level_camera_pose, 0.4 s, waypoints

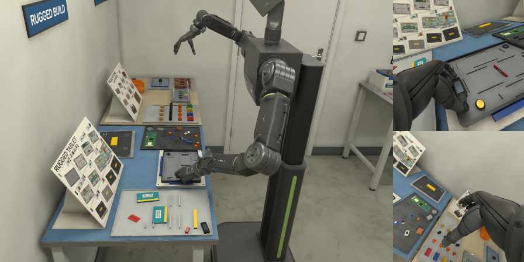R -48 412 1712, 0 100 0, -100 0 -5, 81, tips 13 -10 103, 18 89 104, 3 89 105, -11 90 102, -24 88 86. L -18 852 1193, -3 87 50, 100 0 5, 29, tips 13 -12 91, 13 -70 93, 5 -36 57, -8 -34 51, -18 -33 46. Base. Camera 875, 1 46 89, 100 -3 0
R488603678500600500400500495081t500500500i500500500m500500500r500500500l500500500 L496713548497587550600500505029t500500500i500500500m500500500r500500500l500500500 B500500500

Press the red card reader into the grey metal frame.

L497706536488587548597500524024t501497500i500504498m500500505r500500504l500500504
